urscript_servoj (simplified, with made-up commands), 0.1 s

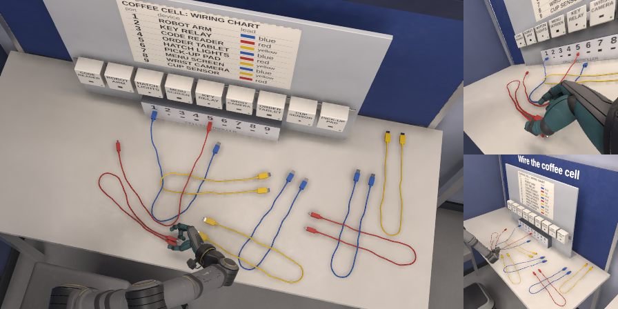R joints 83 50 23 99 -142 -77 108, 326 -189 38, -12 86 -50, 99 14 0, 25, tips 13 13 105, 12 65 105, 5 37 62. Torso joints 506. Base. Camera -34 -450 1755, 36 8 -93, 21 -98 0
servoj([1.4424, 0.8710, 0.4057, 1.7331, -2.4759, -1.3386, 1.8894])
rq_move(176)
set_thumb([0.013, 0.013, 0.105])
set_index([0.012, 0.065, 0.105])
set_middle([0.005, 0.037, 0.062])
set_torso([0.506])
set_base([0.000, 0.000, 0.0000])

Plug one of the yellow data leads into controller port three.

servoj([1.4439, 0.8613, 0.4071, 1.7363, -2.4732, -1.3459, 1.8936])
set_thumb([0.013, 0.014, 0.105])
